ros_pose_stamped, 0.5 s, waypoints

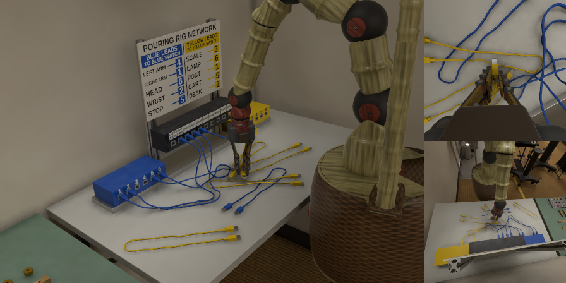R 481 -104 42, 0 0 -100, 82 57 0, 14. Base. Camera -66 1212 864, 40 -80 -44, -90 -42 -6
pose: {position: {x: 0.4808, y: -0.1044, z: 0.0423}, orientation: {x: 0.463, y: 0.886, z: 0.000, w: 0.002}}
gripper: {position: 0.0136}
base: {forward: 0.0000, left: 0.0000, turn_left: 0.000}

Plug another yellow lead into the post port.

pose: {position: {x: 0.4615, y: -0.0717, z: 0.0549}, orientation: {x: 0.475, y: 0.880, z: 0.003, w: 0.001}}
gripper: {position: 0.0076}
base: {forward: 0.0001, left: -0.0001, turn_left: 0.000}
